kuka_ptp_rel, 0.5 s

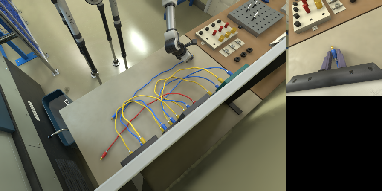R joints -70 96 113 104 131 87 -121, 721 336 17, 13 69 -71, 98 -19 0, 18. Torso joints 676. Base. Camera 1066 -259 769, -35 24 -90, 58 82 -1

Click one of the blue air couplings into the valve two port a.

PTP_REL {A1 -0.31, A2 1.68, A3 -1.86, A4 2.87, A5 -1.83, A6 2.32, A7 -0.62}
GRIP(0.0)
